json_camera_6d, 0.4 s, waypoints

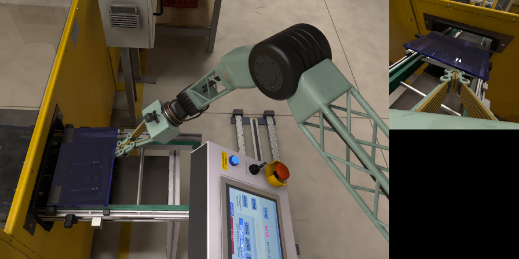R -273 81 1174, -79 53 30, -35 -80 49, 0. Camera 1171, 8 -55 -83
{"arm": {"position": [-0.273, 0.081, 1.174], "rotation": [-0.500, -0.288, -0.817, -0.346, -0.798, 0.494], "gripper": 0.000}}

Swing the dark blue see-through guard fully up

{"arm": {"position": [-0.293, 0.048, 1.107], "rotation": [-0.598, -0.276, -0.753, -0.263, -0.819, 0.509], "gripper": 0.000}}
